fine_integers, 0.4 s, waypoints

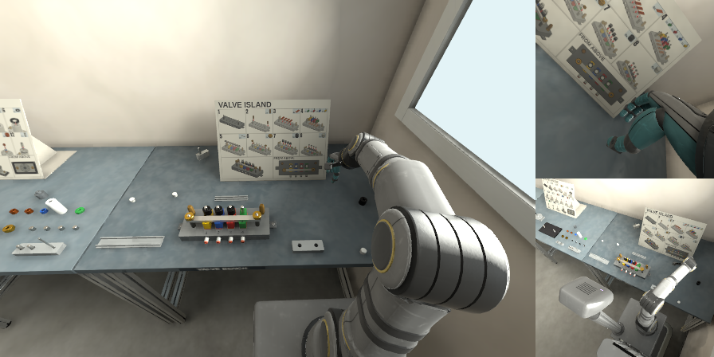R 507 -79 91, 1 0 -100, 100 -1 1, 39, tips 13 14 104, 18 65 106, 3 65 105. Base. Camera 22 156 550, 72 -2 -69, -3 -100 0
50745,-7892,9105,22332,22047,157,3900,1278,1369,10439,1754,6546,10563,329,6511,10544,0,0,0

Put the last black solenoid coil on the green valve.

45634,-19343,6817,22303,22037,112,3935,1288,1345,10439,1724,6572,10582,333,6517,10540,4,-23,0
